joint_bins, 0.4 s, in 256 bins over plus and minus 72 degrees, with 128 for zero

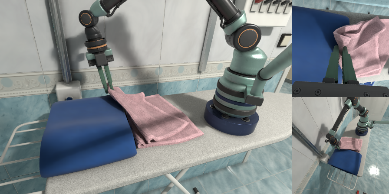R joints -21 42 83 67 -113, 413 162 974, -19 -8 -98, -69 -70 19, 7. Camera 69 610 1244, 36 -81 -47, -90 -43 5

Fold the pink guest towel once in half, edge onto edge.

128 128 128 128 128 69
